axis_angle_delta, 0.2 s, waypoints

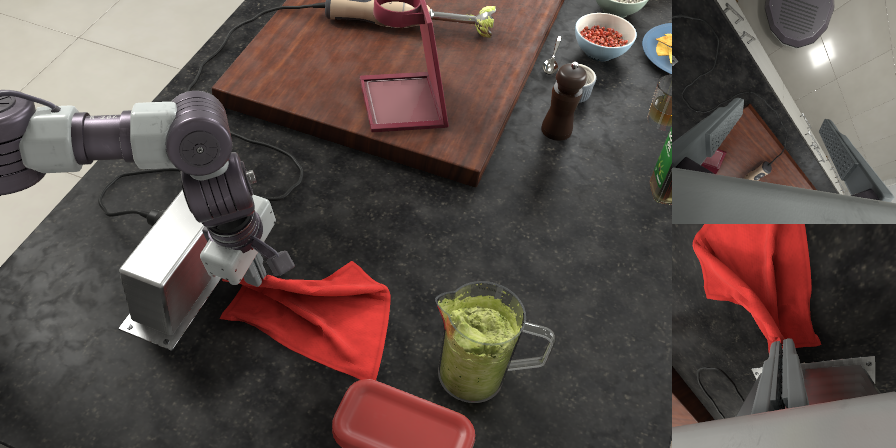R 517 -586 65, 20 9 -98, -72 -66 -21, 2. L 445 -14 318, 0 0 -100, 0 100 0, 104. Camera 325 -1323 1025, 26 62 -74, 93 -36 2

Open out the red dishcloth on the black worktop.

right position: -2.1 -1.5 -3.9; rotation: 1.00 -0.08 0.00 3.7; gripper: 0.0
left position: 0.1 0.0 0.0; rotation: -0.57 -0.77 0.29 0.1
